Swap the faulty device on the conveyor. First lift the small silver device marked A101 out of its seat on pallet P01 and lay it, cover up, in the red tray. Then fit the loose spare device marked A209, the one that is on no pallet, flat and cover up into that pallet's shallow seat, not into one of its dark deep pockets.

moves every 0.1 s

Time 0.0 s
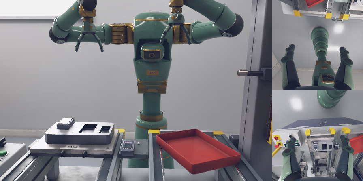C512 R457507482500600500600500495083t500451596i500549597e418491523 L537500466500600500400500505083t500550596i500451597e591484483

R501499501t500501500i500499500 L501499501
R501499500499502500500t500509500i500488500
R501498499499506500500t500512500 L502500502e502497501
R500497497498510500500t500511499i500490499 L503500502
R500498495498512500500t500508499i500492499e501494499 L503499502e504494503
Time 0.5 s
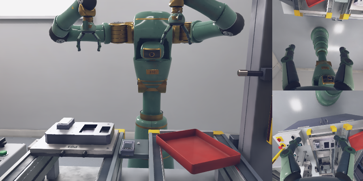C512 R457506481500600498599500484063t500463596i500536597e418490523 L537500466500600500400500505083t500550596i500451597e592483483

R500498493498515500500t500506500i500496500 L504499502
R500497492497517500500t500502501e501494497 L505499502e505494504
R499497491496518499500t500509501i500479498 L506500503
R498496492496519499500t500499500i500498500 L506499503e506495504
R499496492497518499500t500500499 L507499502
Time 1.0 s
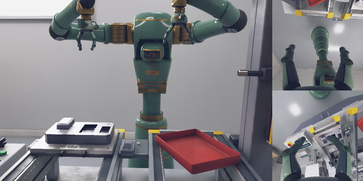C512 R456505476500600493590497456042t500471597i500523597e418488522 L539500467500600500400500505083t500550596i500451597e595480485

R500497492497518499500 L508500502e507495505
R500497492497518498500 L508500502
R499497492497518498500 L509499503e507495505
R499497492496518498500 L509499503
R499497493496518498500 L509500502e508495506
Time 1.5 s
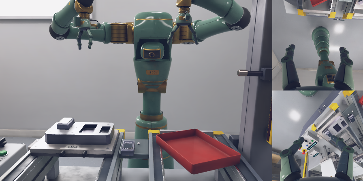C512 R455504470500599487567490427052t500468596i500531597e419487521 L544500467500600500400500505083t500550596i500451597e599478488

R499497492497518498500 L510500502
R499496491497518498500 L511499503e508496507
R499497492497518497500 L511499503
R499497492497518497500 L511499503e508496507
R498497492496518497500 L511499503
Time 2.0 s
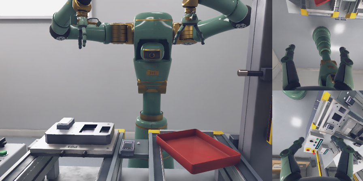C512 R454503466499598482541484410052t500468596i500531597e420488519 L549500468500600500400500505083t500550596i500451597e604475492

R499497492496518497500 L512499503e509497508
R499497492497518496500 L512500503
R499497491497517496500 L512499503
R499497491497517496500 L512499503
R500497491496518496500 L512499503
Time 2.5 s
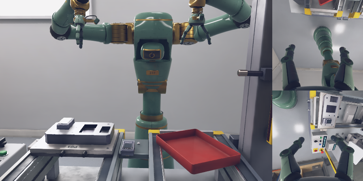C512 R453501459499597476504476403052t500468596i500531597e421487517 L556500469500600500400500505083t500550596i500451597e609475496

R500497492496518496500 L512499503
R499497492497517495500 L512499503
R499497492497517495500 L512499503
R498497492496518495500 L511500503
R498497493496518495500 L511500503
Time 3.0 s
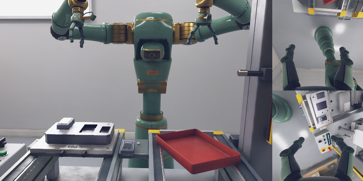C512 R452500454498595470470471409052t500468596i500531597e422488515 L562500469500600500400500505083t500550596i500451597e613476500

R498497493497517495500 L511499503
R498497492497517494500 L511499503
R499497492496517494500 L511499503
R499497492496517494500 L511499503
R499497492497517494500 L510500503
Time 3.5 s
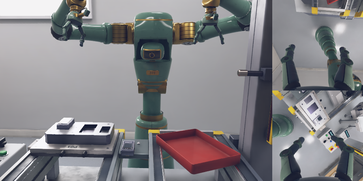C512 R451499449498593464439471426052t500468596i500531597e423488513 L568500470500600500400500505083t500550596i500451597e617478503

R499497492497517493500e503497496 L510500503
R498497492496517493500 L510500503
R499498492496516494500 L509500503
R499498492497516493500 L508500502
R499497491497517493500 L508499502
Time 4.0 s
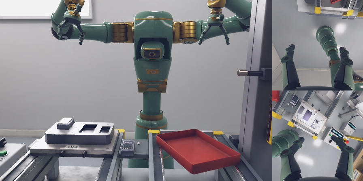C512 R451498444498591460418475448052t500468596i500531597e424488511 L572500471500600500400500505083t500550596i500451597e620478507

R499497491497517493500 L508499502
R499497491496516492500 L507499502
R498497492496516492500 L506499502
R497497492496516492500 L506499503
R498496492497516492500 L505499503
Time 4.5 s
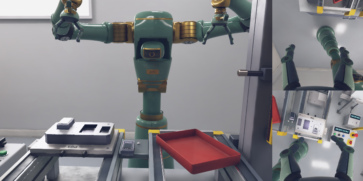C512 R449497438498589454403488481052t500468596i500531597e426488509 L576500471500600500400500505083t500550596i500451597e621479509

R498496492497515492500 L504499502
R498497493497514493500 L503500501
R499498495497512494500 L503500501
R499498496498509495500
R499498498499505497500 L501499502
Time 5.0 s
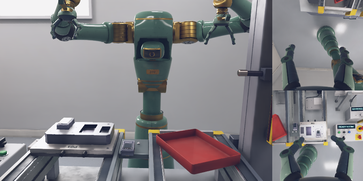C512 R448495434497587450400499503052t500468596i500531597e427488507 L578500471500600500400500505083t500550596i500451597e622479510

R500499500499502499500
hold
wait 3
R500499502
R500498503 L500499502
L500499503
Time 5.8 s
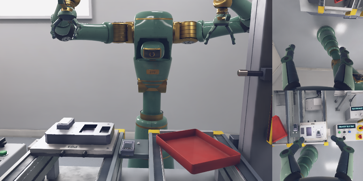C512 R448495434497586450400499504052t500468596i500531597e427489507 L578500472500600500400500505083t500550596i500451597e622479511

hold
hold
hold
R500501502 L500501501
R500505502e503511496 L499505501e499510496
R500511501e504520494 L499511501e498519494
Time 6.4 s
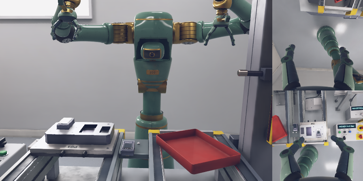C512 R448497435497586450400499504052t500468596i500531597e428490507 L578502472500600500400500505083t500550596i500451597e622481510

R501517501e504524494 L500516501e498525494
R500520501e503527495 L500520501e499527495
R500524502e503530495 L500524502e499529496
R500526502500500500500e503532495 L500526502e500531496
R500525501e503530495 L500525501e499529496
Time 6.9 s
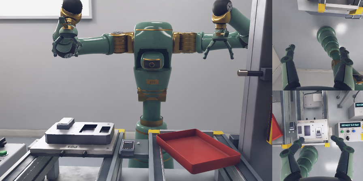C512 R448509435497587450400499504052t500468596i500531597e429506505 L578513472500600500400500505083t500550596i500451597e622496508

R500522501e503527495 L500522501e499526496
R500520501e502525496 L500521501e499523497
R500521502e502525496 L500521501e500522497
R500519502e502524496 L500519501e500521497
R500519501e503524495 L500519501e500520497
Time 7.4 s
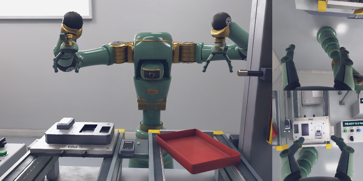C512 R448522434497587450400499504052t500468596i500531597e429520503 L578526471500600500400500505083t500550596i500451597e622509508

R500518501e503523495 L500518502e500520498
R500518501e502521496 L500517502e500519497
R500519501e502522496 L500518501e500518498
R500518502e502522495 L500518501e500518497
R500519502e502524495 L500520501e500521497
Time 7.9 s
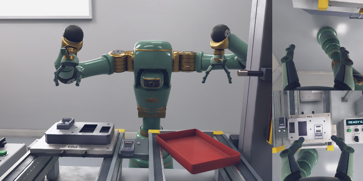C512 R448532434497587450400499504052t500468596i500531597e430533502 L578537472500600500400500505083t500550596i500451597e623519507

R500520501e503526495 L500521501e500523497
R500519501e503524495 L500519501e500521497
R500518502e503523495 L500518502e500519498
R500517502e503523495 L500517502e500518498
R500515501e504522494 L500515502e500518497
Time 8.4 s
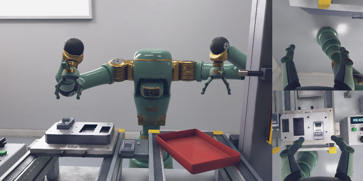C512 R448543434497587450400499504052t500468596i500531597e430546500 L578547472500600500400500505083t500550596i500451597e623530507

R500511501e504520492 L500511501e499516496
R500505502e505514493 L500506501
hold
hold
hold
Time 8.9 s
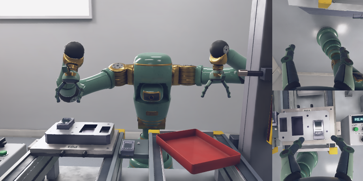C512 R448545435497586450400499504052t500468596i500531597e432552498 L578549472500600500400500505083t500550596i500451597e623534506

hold
hold
R500501501
R500503500
R499505499e497499502
R499507498
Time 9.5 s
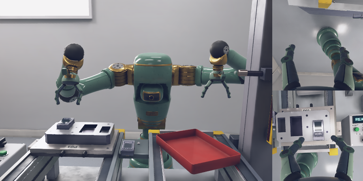C512 R448547434497587450400499504052t500468596i500531597e431552498 L578550472500600500400500505083t500550596i500451597e623535506

R500509497e497500503
R500511496
R499511496e497499504
R500512496500500499500
R500512496
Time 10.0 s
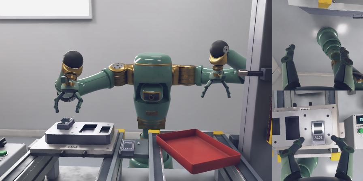C512 R448553431498587450400500504052t500468596i500531597e429552501 L578550472500600500400500505083t500550596i500451597e623534506

R499513496
R499513496
R499511497500501500500
R500509497
R500508498
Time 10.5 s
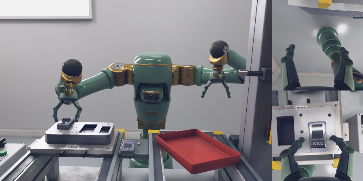C512 R448560429498587450400500505052t500468596i500531597e430555501 L578550472500600500400500505083t500550596i500451597e623534506

R500506499
R500503500
hold
R500500501
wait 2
Rt500506500i500494500
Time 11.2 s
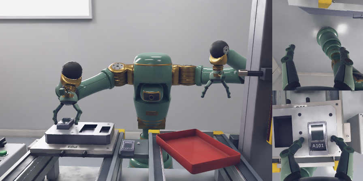C512 R448561428498587450400500505052t500468596i500531597e430556501 L578550472500600500400500505083t500550596i500451597e623534506

Rt500512500i500488500
Ri500488500
Rt500509500i500491500
Rt500506499i500490498
Rt500514496i500479493
Rt500521492i500469485
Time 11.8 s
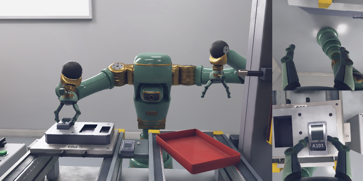C512 R448561428498587450400500505032t500479596i500521597e430556501 L578550472500600500400500505083t500550596i500451597e623534506

hold
Rt500522491i500469485
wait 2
R500497501
R500495501
R500492501
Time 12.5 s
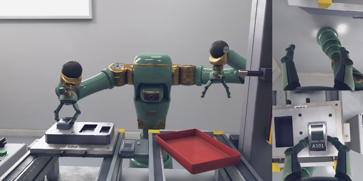C512 R448560428498587450400500505030t500480596i500521596e430555501 L578550472500600500400500505083t500550596i500451597e623534506

R501489501
R503486501
R505485500
R510485499
R515486499
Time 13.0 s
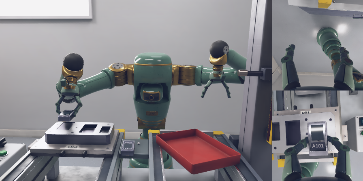C512 R450554428498587450400500505030t500480596i500521596e432552497 L578550472500600500400500505083t500550596i500451597e623534506

R519487498
R523489498500499500500
R527491497500498500500
R529493497500498500500
R531495497500497500500
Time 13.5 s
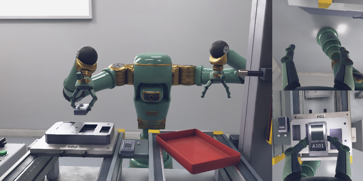C512 R462549426498587450400500503030t500480596i500521596e440550490 L578550472500600500400500505083t500550596i500451597e623534506

R533496497500496500500e516495488
R534497497499495500500
R534498496499495500500
R535498495500494500500
R537499495500493500500
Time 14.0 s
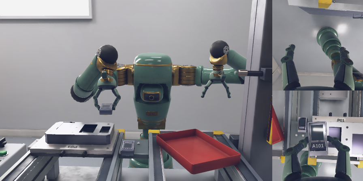C512 R480547423502587450400500495030t500480596i500521596e450548484 L578550472500600500400500505083t500550596i500451597e623535506

R537500496500493500500
R537500496500493500500
R536501495500492499500
R535502495500492499500
R534504495499493500500
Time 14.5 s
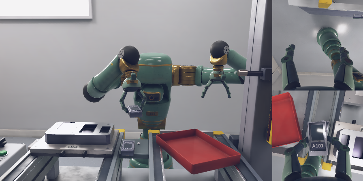C512 R503548419510587451402500480030t500480596i500521596e463546478 L578550472500600500400500505083t500550596i500451597e623535506

R533505496499494500500
R533505496500494500500
R533506496500494500500
R532508496500495500500e524495498
R530509496500496500500
